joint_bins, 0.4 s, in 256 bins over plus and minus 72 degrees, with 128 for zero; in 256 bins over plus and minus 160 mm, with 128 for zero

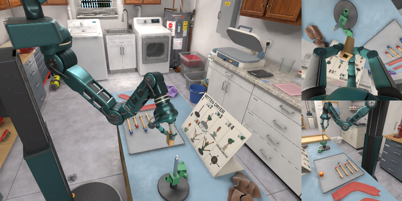R joints 48 41 105 -25 -110 -140, 399 -395 302, 21 -3 -98, 18 98 1, 19, tips 0 -32 154, 9 5 153, -9 5 153. Torso joints 778. Base. Camera 7 -872 834, 45 73 -52, 85 -52 1

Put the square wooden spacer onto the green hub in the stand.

135 135 111 133 139 130 8 128 128 128 128 128 128 128 128 128 128 128 128 128
